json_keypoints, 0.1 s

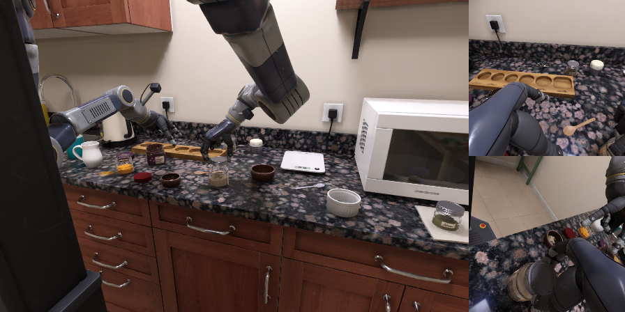R 493 -26 96, 0 0 -100, -49 87 0, 52, tips 15 11 125, 24 78 125, 6 77 124, -10 43 56, -22 42 51. L 496 142 155, 25 -53 -81, -91 -41 -1, 92, tips 16 8 124, 23 -97 127, 6 -101 126, -10 -41 66, -21 -39 60. Base. Camera -262 -352 409, 88 31 -35, 33 -94 -1
{"right": {"points": [493.3, -25.7, 215.7, 510.3, -56.8, 95.6, 475.2, 5.7, 95.9], "thumb": [14.8, 11.0, 124.6], "index": [24.1, 78.4, 124.8], "middle": [5.9, 76.8, 124.5], "ring": [-10.0, 43.3, 55.7], "little": [-21.8, 41.5, 51.3]}, "left": {"points": [466.1, 205.7, 251.6, 445.3, 118.5, 154.1, 547.0, 164.8, 155.2], "thumb": [15.5, 8.0, 124.3], "index": [23.3, -96.6, 127.0], "middle": [6.4, -100.8, 125.6], "ring": [-9.7, -40.6, 66.0], "little": [-20.9, -39.1, 59.8]}, "base": [0.0, 0.0, 0.000]}

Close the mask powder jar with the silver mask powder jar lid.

{"right": {"points": [493.3, -24.8, 203.3, 506.7, -50.9, 83.5, 478.8, -1.3, 83.1], "thumb": [18.3, 49.6, 115.5], "index": [21.1, 58.6, 121.9], "middle": [6.9, 61.1, 120.8], "ring": [-10.1, 43.6, 55.5], "little": [-21.1, 40.6, 52.1]}, "left": {"points": [467.2, 205.7, 251.3, 446.2, 118.6, 153.9, 548.2, 164.9, 154.8], "thumb": [15.6, 8.1, 124.5], "index": [24.1, -100.7, 125.8], "middle": [6.3, -100.1, 125.5], "ring": [-9.8, -40.7, 65.5], "little": [-20.6, -39.2, 59.7]}, "base": [0.0, 0.1, 0.000]}
